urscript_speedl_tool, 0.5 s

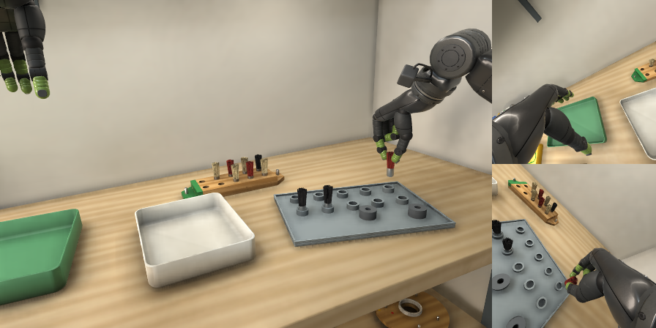R 278 234 663, 0 100 0, -50 0 87, 3, tips 15 34 124, 16 58 125, 6 45 63, -10 41 57, -21 41 52. L -278 34 460, 0 100 0, 57 0 -82, 96, tips 15 12 123, 21 -106 124, 4 -106 125, -13 -107 122, -28 -104 102. Camera 322, -2 33 94, 100 7 0

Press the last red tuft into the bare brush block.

speedl(in_tool([0.059, 0.047, -0.071, -0.01, 0.00, -0.14]), a=5) # right
rq_move(255) # right
set_thumb([0.000, 0.002, -0.001]) # right
set_index([0.001, -0.004, -0.002]) # right
set_middle([0.000, 0.000, 0.000]) # right
set_ring([0.000, 0.002, -0.002]) # right
set_little([0.000, 0.000, 0.000]) # right
speedl(in_tool([0.000, 0.000, 0.000, 0.00, 0.00, 0.00]), a=5) # left
rq_move(0) # left
set_thumb([0.000, 0.000, 0.000]) # left
set_index([0.000, 0.000, 0.000]) # left
set_middle([0.000, 0.000, 0.000]) # left
set_ring([0.000, 0.000, 0.000]) # left
set_little([0.000, 0.000, 0.000]) # left
